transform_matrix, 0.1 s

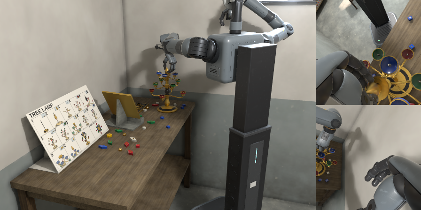R 421 -292 643, 1 1 -100, 99 16 1, 58, tips 17 10 123, 27 84 124, 6 84 124, -13 40 66. L 683 31 320, 43 7 -90, 83 35 43, 22, tips 17 -28 123, 25 -66 124, 6 -66 125, -13 -42 57. Base. Camera -1132 1182 810, 81 -48 -34, -51 -86 -2
right matrix: -0.158 0.987 0.006 0.421 0.987 0.158 0.011 -0.292 0.010 0.008 -1.000 0.643; gripper: 0.058; thumb: 0.017 0.010 0.123; index: 0.027 0.084 0.124; middle: 0.006 0.084 0.124; ring: -0.013 0.040 0.066
left matrix: -0.346 0.834 0.429 0.683 0.934 0.349 0.075 0.031 -0.087 0.427 -0.900 0.320; gripper: 0.022; thumb: 0.017 -0.028 0.123; index: 0.025 -0.066 0.124; middle: 0.006 -0.066 0.125; ring: -0.013 -0.042 0.057
base: 0.000 0.000 0.000

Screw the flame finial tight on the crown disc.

right matrix: -0.158 0.987 0.005 0.422 0.987 0.158 0.011 -0.291 0.010 0.006 -1.000 0.643; gripper: 0.057; index: 0.027 0.083 0.124
left matrix: 0.150 0.898 0.414 0.684 0.985 -0.103 -0.135 0.034 -0.079 0.428 -0.900 0.318; gripper: 0.007; thumb: 0.017 -0.032 0.122; index: 0.025 -0.064 0.124; middle: 0.006 -0.063 0.124; ring: -0.013 -0.043 0.057
